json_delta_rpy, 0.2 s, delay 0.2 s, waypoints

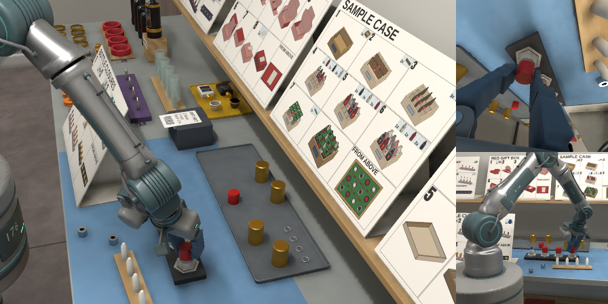R 594 -115 64, 14 37 -92, -93 36 1, 29. Base. Camera 713 -993 881, -2 84 -54, 100 4 2

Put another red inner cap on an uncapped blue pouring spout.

{"arm": {"position": {"x": 3.9, "y": 1.8, "z": -1.8}, "rotation": {"roll": 0.1, "pitch": 0.5, "yaw": -15.5}, "grip": 0.00}, "base": {"forward": 0.5, "left": 0.1, "turn_left": 0.0}}
